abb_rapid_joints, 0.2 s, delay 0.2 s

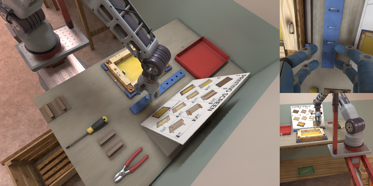R joints -22 41 86 0 53 15, 878 233 909, 0 0 -100, 99 10 0, 33, tips 18 -24 146, 18 25 147, -18 24 147, -18 -24 147. Torso joints 380. Base. Camera 1036 -15 1505, -27 35 -90, 65 75 10
MoveAbsJ [-21.6,40.7,86.4,0.4,53.1,15.4], vmax, fine, tool0;
g_MoveTo 32.6;
Set_thumb [18.4,-24.0,146.3];
Set_index [18.4,24.6,146.6];
Set_middle [-18.4,24.3,146.8];
Set_ring [-18.4,-23.9,146.8];
Set_torso [380.1];
Set_base [0.0,0.0,0.0];

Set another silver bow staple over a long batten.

MoveAbsJ [-20.8,44.8,85.9,0.1,49.3,20.6], vmax, fine, tool0;
g_MoveTo 33.3;
Set_thumb [18.4,-24.8,147.2];
Set_index [18.4,24.7,146.5];
Set_middle [-18.4,24.2,147.1];
Set_ring [-18.4,-24.2,146.9];
Set_base [-0.1,0.0,0.0];
